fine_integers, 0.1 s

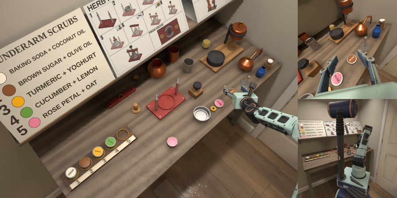R 722 185 82, 79 21 -58, 26 -97 0, 77. Base. Camera -103 410 1174, 51 14 -85, 26 -97 0
72173,18523,8208,-26667,-3541,-13780,7713,0,0,0

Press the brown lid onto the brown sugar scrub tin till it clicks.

72849,17756,8010,-26708,-3427,-13834,7715,5,-1,0
